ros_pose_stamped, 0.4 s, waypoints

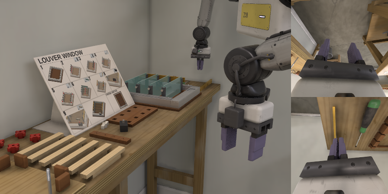R 72 -654 117, 0 0 -100, 94 -35 0, 3. L 266 401 160, 0 1 -100, -57 82 1, 52. Base. Camera 527 1003 453, -10 -95 -28, -99 10 0
right_pose: {position: {x: 0.0719, y: -0.6536, z: 0.1166}, orientation: {x: -0.823, y: -0.568, z: 0.002, w: 0.000}}
right_gripper: {position: 0.0030}
left_pose: {position: {x: 0.2661, y: 0.4008, z: 0.1600}, orientation: {x: -0.301, y: 0.953, z: 0.004, w: 0.002}}
left_gripper: {position: 0.0521}
base: {forward: 0.0000, left: 0.0000, turn_left: 0.000}

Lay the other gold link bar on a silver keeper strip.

right_pose: {position: {x: 0.0401, y: -0.6753, z: 0.0736}, orientation: {x: -0.868, y: -0.496, z: 0.001, w: 0.001}}
right_gripper: {position: 0.0192}
left_pose: {position: {x: 0.2658, y: 0.4007, z: 0.1598}, orientation: {x: -0.301, y: 0.953, z: 0.004, w: 0.002}}
